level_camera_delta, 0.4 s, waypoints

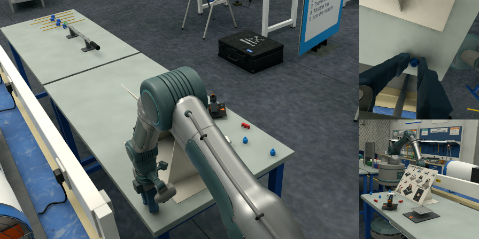R -168 899 817, 0 100 1, 53 1 -85, 23. Base. Camera 915, -5 56 82, 100 9 0

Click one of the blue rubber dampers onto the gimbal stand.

R500500500499500500496
